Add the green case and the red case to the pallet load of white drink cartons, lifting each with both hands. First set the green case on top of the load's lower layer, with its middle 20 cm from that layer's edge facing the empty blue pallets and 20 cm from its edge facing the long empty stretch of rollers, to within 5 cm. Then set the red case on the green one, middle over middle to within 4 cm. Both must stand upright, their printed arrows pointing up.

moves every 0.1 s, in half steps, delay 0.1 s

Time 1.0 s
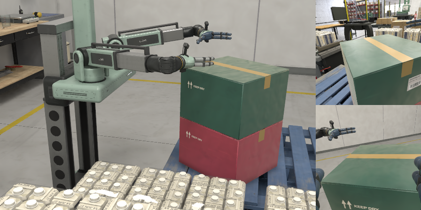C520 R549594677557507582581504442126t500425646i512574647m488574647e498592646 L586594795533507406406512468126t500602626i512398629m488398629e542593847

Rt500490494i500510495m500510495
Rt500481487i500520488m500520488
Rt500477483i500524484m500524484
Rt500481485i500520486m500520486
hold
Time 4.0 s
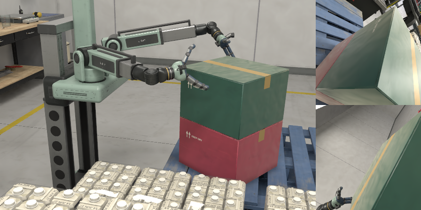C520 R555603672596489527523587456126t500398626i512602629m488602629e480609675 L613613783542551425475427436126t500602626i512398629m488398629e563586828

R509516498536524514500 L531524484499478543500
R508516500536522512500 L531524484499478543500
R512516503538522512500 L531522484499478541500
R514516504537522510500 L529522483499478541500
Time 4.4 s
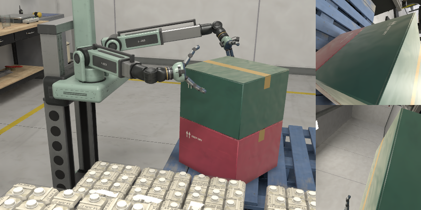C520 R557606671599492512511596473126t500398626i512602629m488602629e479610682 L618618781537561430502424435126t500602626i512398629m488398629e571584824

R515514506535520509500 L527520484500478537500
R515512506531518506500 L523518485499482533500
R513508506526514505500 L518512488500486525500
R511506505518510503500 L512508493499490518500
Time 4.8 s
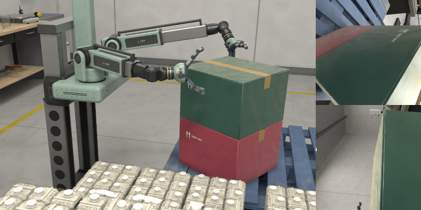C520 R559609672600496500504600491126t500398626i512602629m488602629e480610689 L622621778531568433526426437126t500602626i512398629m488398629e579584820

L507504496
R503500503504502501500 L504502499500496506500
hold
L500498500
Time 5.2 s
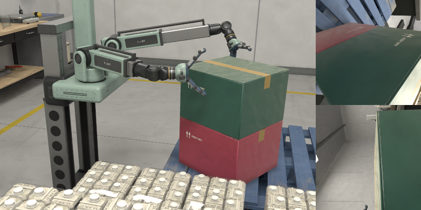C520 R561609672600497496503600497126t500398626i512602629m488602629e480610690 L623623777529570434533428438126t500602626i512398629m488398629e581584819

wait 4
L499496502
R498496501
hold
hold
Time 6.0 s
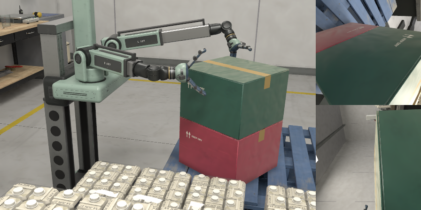C520 R561609672600497496503600497126t500398626i512602629m488602629e480610690 L623622778529570435533429438126t500602626i512398629m488398629e581583819

R500498500
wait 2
R500502500 L498502499
R500512500e500512500 L498510499e498512499
R500526500e500526500 L500524500e498526499
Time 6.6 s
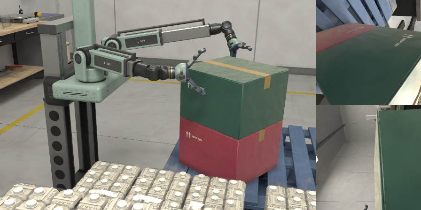C520 R561609672600497496503600497126t500398626i512602629m488602629e480610690 L623623778529570435533429438126t500602626i512398629m488398629e581584819

R500540500e500542500 L500540500e500542500
R498554499e500556500 L500556500e500556500
R498562499e500562500 L500564500e498564499
R498564499e500564500 L500564500e498566499
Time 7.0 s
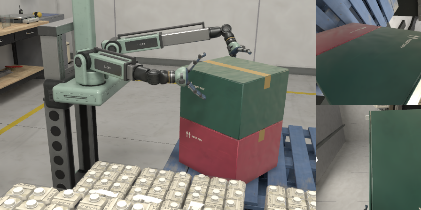C520 R561617672600497496503600497126t500398626i512602629m488602629e480619690 L623630778529570435533429438126t500602626i512398629m488398629e581592819

R500564500e500564500 L500562500e498564499
R500558500e500560500 L499558502e498560499
R499558502e500560500 L499558502e498560499
R499558502e500560500 L499558502e498560499
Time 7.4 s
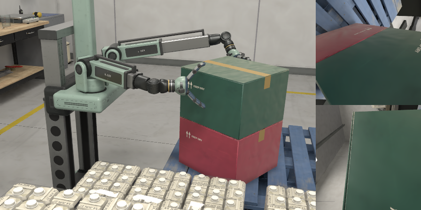C520 R561628672600497496503600497126t500398626i512602629m488602629e480629690 L623641778529570435533429438126t500602626i512398629m488398629e581603819

R499558502e500560500 L500558500e498560499
R500558500e500560500 L500558500e498560499
R500556500e500558500 L498556499e498558499
R500556500e500558500 L498556499e498558499
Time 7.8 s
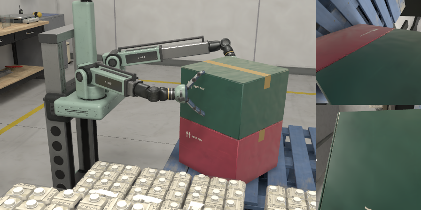C520 R561638672600497496503600497126t500398626i512602629m488602629e480639690 L623651778529570435533429438126t500602626i512398629m488398629e581613819

R500550500e500552500 L500550500e498552499
R500538500e500542500 L500538500e500542500
R500522500 L500522500
hold
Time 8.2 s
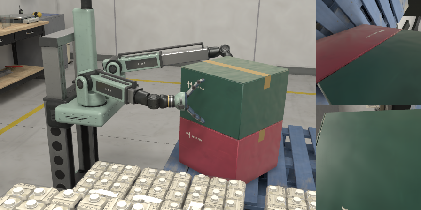C520 R561646672600497496503600497126t500398626i512602629m488602629e480647690 L623659778529570435533429438126t500602626i512398629m488398629e581620819

hold
hold
R513500514 L483500485
R528500526 L468500471
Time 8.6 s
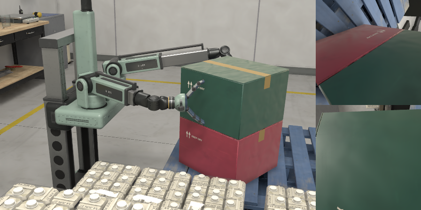C520 R561646672600497496503600497126t500398626i512602629m488602629e481647691 L623659777529570435533429438126t500602626i512398629m488398629e580621818

R534500530502500499500 L463500467501502498500
R530500527503502497500 L468500471503504497500
R527500522506502491500 L473498478503506495500
R525500521509502488500 L476498481504506493500
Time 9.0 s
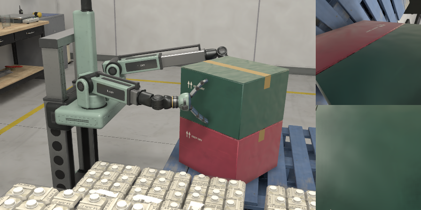C520 R566646677600495495505600499126t500398626i512602629m488602629e485648694 L618660773530570435532429437126t500602626i512398629m488398629e575621814

R523500516 L475498485504506493500
R524500517509500490500 L473498486503508495500
R532500513 L463498490501510498500
R540498506511498489500 L452498495500510500500
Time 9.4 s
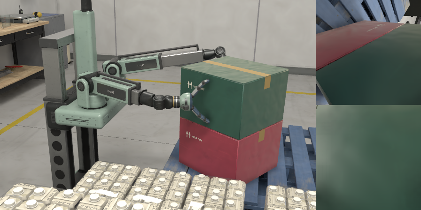C520 R567647677600496494504600499126t500398626i512602629m488605626e486648695 L616660773530570436536429439126t500602626i512398629m488398629e573621814

R551498503511498489500m500496503 L437498504497508503500
R560502501506498491500 L426498507495508505500
R570506502504498493500m500491508 L417498507490508506500
R576508502m500489509 L414500504490508506500t500499500
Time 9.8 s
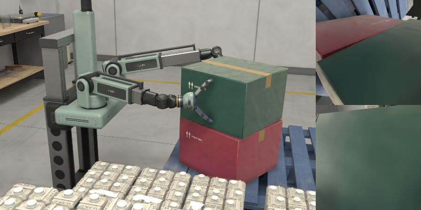C520 R573645674600497494503600504126t500398626i512602629m488609622e491646692 L607660776527569432545429446126t500603625i512398629m488398629e566622819

R577508506504498493500m500488510 L414498498488508505500
R576508510504498493500m500487511 L417498492490508506500
R571508515m500485511 L425500488493508504500t500499500
R564506517502498492500m500483512 L436500485496510501500
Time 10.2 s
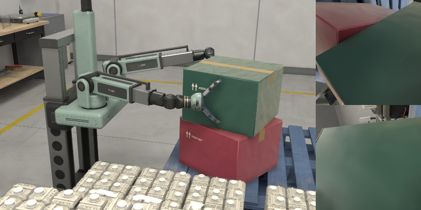C520 R582646672600499494501600505126t500398626i512602629m488608624e500646689 L596660779525563426555428457126t500602625i512398629m488398629e556625824

R551504520m500483512 L453500483499512498500
R537500516505500491500m500484510 L469500485502512494500
R518498501502500492500 L486500498503510497500
R502494484499498496500m500487508 L501498513501508496500
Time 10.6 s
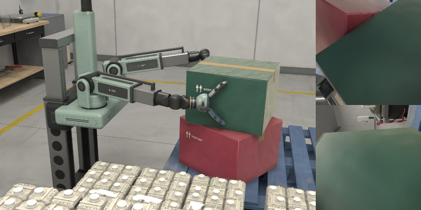C520 R587647671600501495499600500126t500398626i512602629m488600630e504646688 L591660779524559423557427462126t500602625i512398629m488398629e551627826

R494492476500498494500m500490506 L509498521503506497500
R489492472502500494500m500495503 L516498525503504497500t500501500
R483496479501500496500m500506497 L528498518502502501500
R481498487m500511494 L539498508
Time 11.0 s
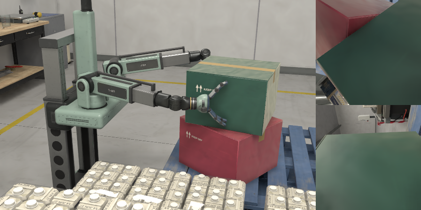C520 R586646668600499496501600499126t500398626i512602629m488592635e504646684 L593660782523559423556427461126t500602626i512398629m488398629e554627829

R475498493500500500500m500510494 L554498498501500504500
R470498496m500506496 L567498489503500505500
R467498501498500501500m500502498 L579498482504498507500
R465498505 L584498479
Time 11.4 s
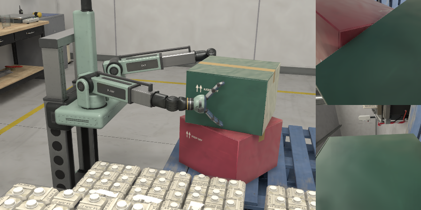C520 R581646667600499496500600498126t500398626i512602629m488602629e500646684 L603660781521561423558429460126t500602626i512398629m488398629e565626827

R474498505 L562498483503498505500
R485498502 L534498490
L511498497
hold
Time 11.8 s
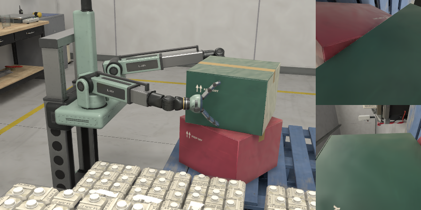C520 R578646668600500496500600498126t500398626i512602629m488602629e497646685 L611660779520562424560431460126t500602626i512398629m488398629e574625825

hold
hold
R495498503500504500500 L504498499501502498500
R491498504500510500500 L511500497502502499500
R486498507500514500500 L516502496505504497500
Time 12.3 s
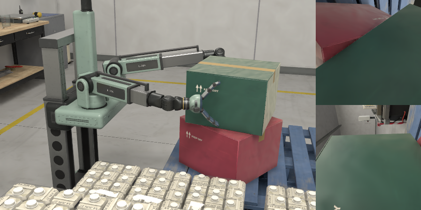C520 R577646668600500495500600498126t500398626i512602629m488602629e496646686 L612660779520562424559431459126t500602626i512398629m488398629e575625825

R488498507500514500500 L519504493
R508500508 L513508483503502497500
R530502510502506499500 L505514472
R547504510502502499500 L500518463
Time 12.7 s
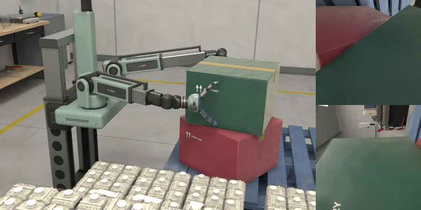C520 R578647669599500488500600498126t500398626i512602629m488602629e496646690 L614661776520563425558431457126t500602626i512398629m488398629e577625822

R551506511504502499500 L494520459502502501500
R540504519505500497500 L492514461504504499500
R525502521507502496500 L490506468507504498500
R514500524510502494500 L489498472507506496500
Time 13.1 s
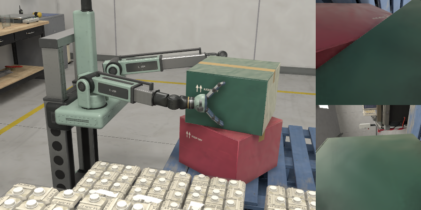C520 R585648671599498488502600501126t500398626i512602629m488602629e503647692 L614664771520565426557431455126t500603625i512398629m488398629e577627817

R509500521512502495500 L487496472508510494500
R508498523 L487496470
Lt500499501
R509498521 L487494472
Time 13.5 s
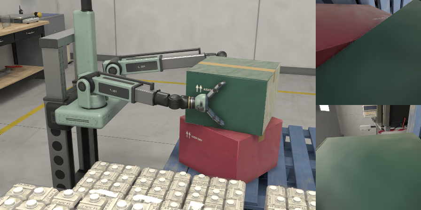C520 R585648672599499486501600500126t500398626i512602629m488602629e503647693 L613664770521564426558431456126t500603625i512398629m488398629e576627817

L486494474510514494500t500498501
L488494474
hold
R511498522517498492500 L487496472515518491500
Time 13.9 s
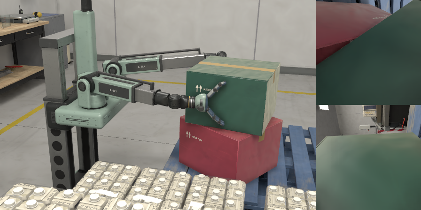C520 R585648672599499486501600499126t500398626i512602629m488602629e503647693 L613664770521564426559432457126t500602625i512398629m488398629e576627816

R513498528522498489500 L485496465518522488500
R515498531524498488500m500501500 L482488458522524487500
R512498526524498488500m500501500 L479478455523524485500
R509498519528498487500 L478464451524524481500
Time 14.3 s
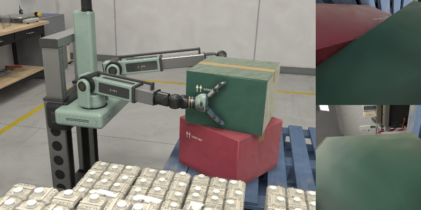C520 R585648672599499485501600500126t500398626i512602629m488603629e503647693 L613663770521566428559433455126t500601626i512398629m488398629e575626815

R507498514533498484500 L480454445523526475500
R502498507538498481500m500500499 L483444440523528467500
R499498502541498478500 L490440435522530456500
R499500498543498478500 L496440431520532447500
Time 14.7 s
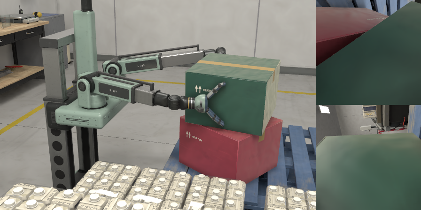C520 R584648670599497485504600507126t500398626i512602629m488603628e502649691 L614656767527567430552429453126t500601626i512398629m488398629e573619812

R499500498544498476500 L501442428517534443500
R499498498543498478500 L503446426515534442500t500501501
R501498498541498478500 L504450424514534442500t500501500
R500498500541498478500 L506452423510534440500
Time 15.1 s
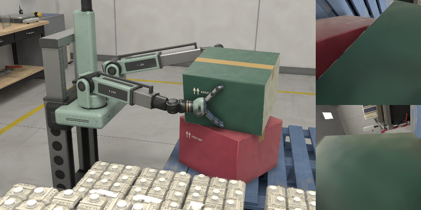C520 R582649665599494485509598519126t500398626i512602629m488603628e501651688 L617647761538558428529418450126t500603625i512398629m488398629e569616808

R501498502539498479500 L508456423508532440500
R503496505536498481500 L508464423505532441500
R502496507534498482500m500499500 L510470424500530444500t500498501
R504494509531500484500 L509478426495528447500
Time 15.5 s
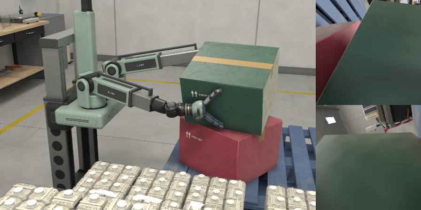C520 R581651662598491485513595528126t500398626i512602629m488603628e500654686 L621640753544541420502411455126t500603625i512398629m488398629e570619805

R505492512527500484500 L509486428490524452500
R507488514524500486500 L505490427485520457500t500499501
R509486515 L501492426479516461500
R509486515 L499488427474514466500
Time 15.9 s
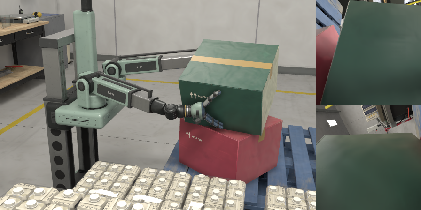C520 R580651661598490484515594532126t500398626i512602629m488602629e499655685 L625637745543517411481406473126t500602625i512398629m488398629e574628803

L496486431473510470500
R508484517518498488500 L495484441475506477500
R508484517515498490500 L492480459483502487500
R509480519511500490500m500500499 L490476468489500495500
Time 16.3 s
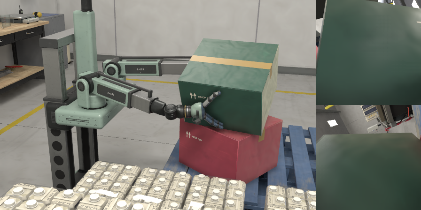C520 R580651661598490485515594532126t500398626i512602629m488602629e499655684 L626635740540496408472404492126t500602626i512398629m488397628e577638800

R509478521506500493500 L489470470494498500500
R510474523499500498500 L491468471497496503500
R512468526489500503500 L489464472499496504500m500502502
R511458530484500504500t500501500m500501499 L486456474t500501500
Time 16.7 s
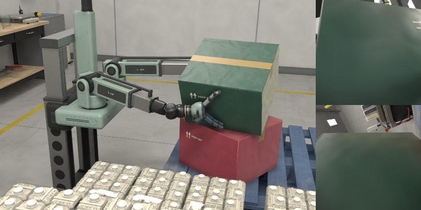C520 R580651660598491484514594530126t500398625i512602629m488602629e499654685 L627634739539495408471404493126t500601626i512398629m488396627e578637800

R510450532484498504500 L482446474499496504500
R508438533m500502498 L480432476t500500499m500503502
R506430533 L480422474
R508434531t500499499 L482426473m500503503
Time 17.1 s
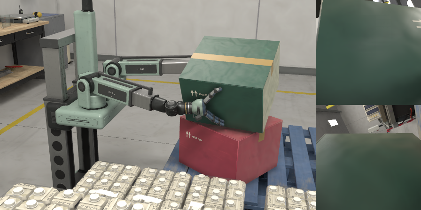C520 R581645660598489483515594530126t500399626i512602629m488602629e499649685 L627628739538495408470405493126t500602626i512398629m488399629e578633800

R508448531t500498499 L482440473m500501501
Lt500501499
hold
Rt500498498 Lt500502499
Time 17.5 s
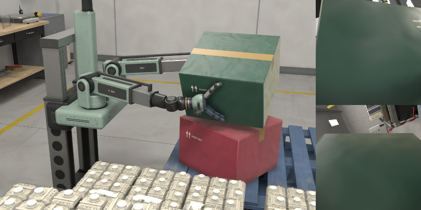C520 R581641660598489483515594530126t500399626i512602629m488602629e499646685 L627624739538495408470405493126t500602626i512398629m488398629e578629800

Rt500497498m500502498 Lm500501501
R506478531 L481474472
R500478523485498509500 L477472463
R493478512 L472470451500496508500
R481476495483500508500t500496497 L462468432m500501501
R470474480483500508500 L453466413500498508500
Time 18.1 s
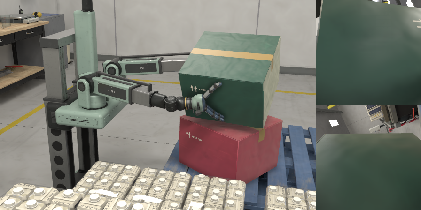C520 R579641659598490483515594530126t500399626i512602629m488602629e498646684 L626624737538495408470405493126t500603625i512398629m488398629e577629798

R456472463483502508500 L441464395498500508500
R444470452483504510500 L432464381498502508500
R433470441483504510500 L422464367500502508500
R425470432483506510500t500496497 L414462357500504508500t500499500
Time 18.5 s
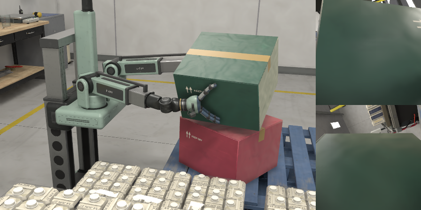C520 R571640648597490480516594529126t500398626i512602629m488602629e490645676 L620623725535494406470405494126t500603625i512398629m488398628e573628787

R418472428485506509500t500496496 L406462355500504508500
R413474429485506509500 L402464354500504508500
R410476433485506510500 L399468357500502508500
R410476435483506510500t500496495m500503497 L396470361500504508500
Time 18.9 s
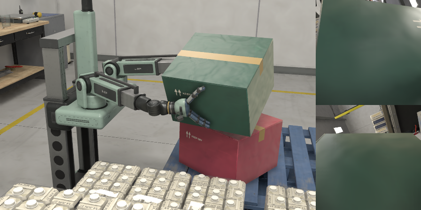C520 R555639631596489475518594528126t500399627i512602629m488602629e478644665 L609622705530495405470405496126t500601626i512398629m488398628e565627771

R409476437483506510500 L393470364500504508500
R409478438485506510500t500495495 L391470365500504508500
R406478440484506512500m500502498 L389470367500504508500
R404480441484508512500t500494494 L386472368500504508500t500501499
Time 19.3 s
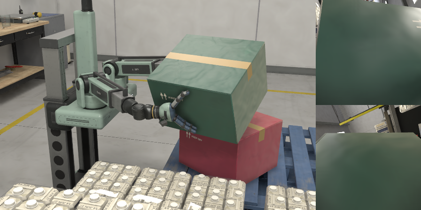C520 R538638616595489470520594527126t500399627i512602629m488603628e465644656 L595621687525495403469405498126t500601626i512398629m488398628e557627757

R403478443484508512500 L383472372500504508500m500501501
R403478445484508512500 L383472374500504508500
R400478447484506512500 L380472377502504509500
R400478448484506512500t500493493 L377472378502504509500t500502499
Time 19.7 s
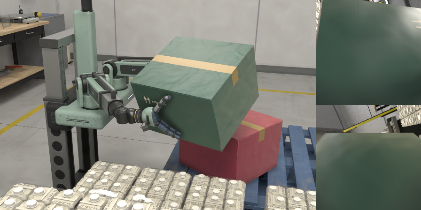C520 R519638602593489464521594526126t500399626i512602629m488603628e451644647 L580621669519494402469405499126t500601626i512398629m488398628e547627743

R399478450484506514500 L374474382502504509500
R399478452486506515500 L372474383499502510500
R396480454486506515500t500493493 L371476387499502510500
R396482456486508515500 L368476388502504509500
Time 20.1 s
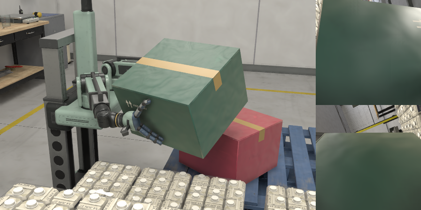C520 R499638589591489460523594525126t500399626i512602629m488603628e436644638 L565621653514495401469405501126t500603625i512398629m488397628e536627730

R395488458486508515500 L365482392502504509500t500499500
R397494460486508515500m500501499 L365490394502504509500
R396502464486506515500t500493493 L364500397501504511500
R397508466486506515500t500492492 L365506402501502511500
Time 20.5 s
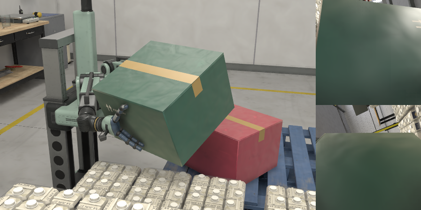C520 R479640578588489454524594524126t500399626i512602629m488602628e421646631 L547623638508495401469405502126t500602626i512398629m488397628e525629718

R397514468486506515500 L364512406502502509500
R398518471486506515500 L361516407502502509500
R396520470486506515500t500493493 L360518411502504509500
R396518472486506515500m500502498 L357516414502504509500
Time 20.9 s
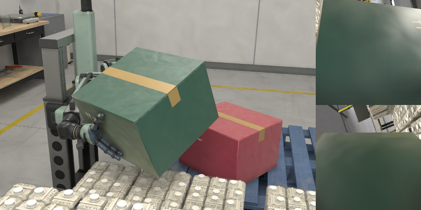C520 R458647569586489450525594523126t500398625i512602629m488602629e405651625 L530629625504494400469405504126t500601626i512398629m488397628e512634707

R395516476488506515500 L356514418503502511500t500501500
R394512478487508517500 L354512420504502509500
R393510482487508517500 L353508424504502509500
R398510485487506517500 L356510428504504509500
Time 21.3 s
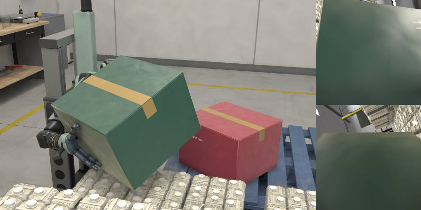C520 R437653562583489446526594522126t500398626i512602629m488602629e389657620 L512635614499495400469405506126t500602626i512398629m488397628e499639698

R425520493487504517500 L379520443
R460526502 L410528457
R493526511 L439526473m500502502
R514520516m500503497 L458520480
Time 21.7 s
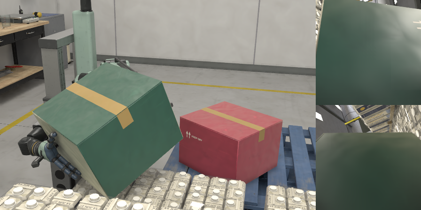C520 R421660558581489443527594521126t500398625i512602629m488602629e378663617 L498643607495495400469405506126t500603625i512398629m488397628e491646693

R522508518 L463508484
R524502519 L465500484502496509500
R524492517 L467492485t500499500
Rt500494494m500504497
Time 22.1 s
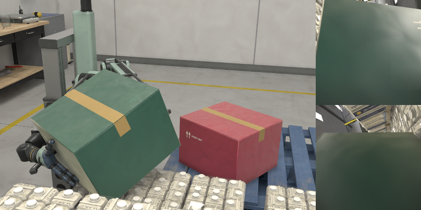C520 R421665558582489443527594520126t500397625i512602629m488601629e378666617 L497648607494495400470405507126t500603625i512398629m488397628e491650692

Rt500495494
Rm500504496 Lm500503503
Rt500496495m500503497
hold
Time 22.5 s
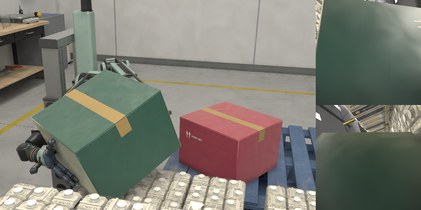C520 R421665558582490443525595520126t500397625i512602629m488603628e378666617 L497649607494495400471405506126t500602625i512398629m488396627e491650692

R519490515492500506500t500496495 L467482485501494502500m500504504
R515492512499498498500m500502498 L470490488503494497500m500505504
R513494512504498493500 L475500491504496493500m500506505
R514494510507498489500t500496495 L481510495505496491500
R515490512m500501499 L486518505511496489500
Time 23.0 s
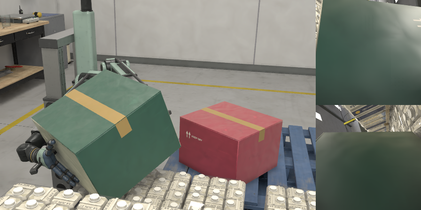C520 R421665558582489444527594521126t500398626i512602629m488604627e378667616 L497649608494496400469405506126t500602625i512398629m488398629e491650692

R519488515 L488524515524494488500
R521488516504500493500t500498498m500500499 L488526528537494487500
R523488516503500495500t500498499m500499500 L491526535547492486500m500501500
R524488517505500495500 L492526539554490483500m500498498
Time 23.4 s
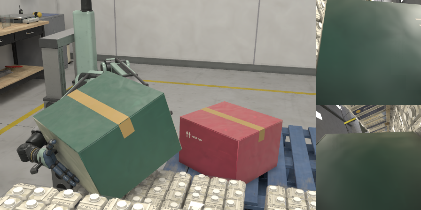C520 R422665558582489444526595519126t500399626i512602629m488604627e378667617 L499653612495505400470405497126t500602625i512398629m488401631e492648697

R524486517505500495500t500499499m500499500 L491526541558490482500m500497497
R526486517506498493500 L489524543559488487500t500498501m500497498
R526486517504498493500 L483520541559486489500
R528486518504498493500m500499500 L481520540559486489500
